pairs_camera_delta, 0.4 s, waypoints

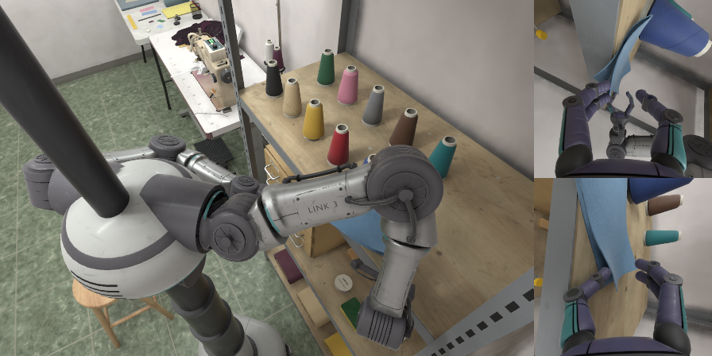R 247 146 612, 44 -41 80, 19 -83 -53, 25, tips 0 -19 96, 8 18 97, -8 18 97. L 117 69 694, 98 21 2, 19 -83 -53, 25, tips 0 19 96, 8 -18 96, -8 -18 97. Camera 613, -8 -64 -77

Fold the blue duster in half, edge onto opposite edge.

R: position x=-17 y=+13 z=-24 grip=+1 index index_x=+0 index_y=+0 index_z=+0 middle middle_x=+0 middle_y=+0 middle_z=+0 | L: position x=-31 y=+6 z=-9 thumb thumb_x=+0 thumb_y=+1 thumb_z=+0 index index_x=+0 index_y=+0 index_z=+0 middle middle_x=+0 middle_y=+0 middle_z=+0
